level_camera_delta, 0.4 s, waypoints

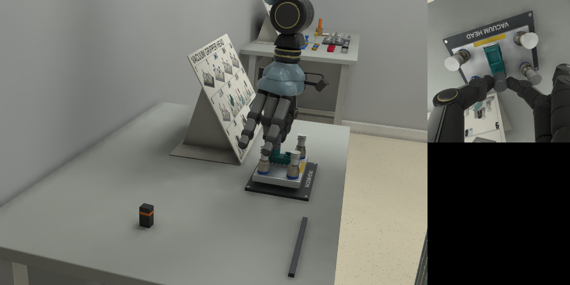R 168 383 1077, -3 100 -3, -58 -4 -81, 16, tips 0 -19 175, 30 102 174, 0 21 177, -30 102 174. Base. Camera 488, 2 35 93, 100 -5 0

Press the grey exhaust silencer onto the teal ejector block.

R500500500500500500488t500500500i500501500m500500500r500501500 B500500500
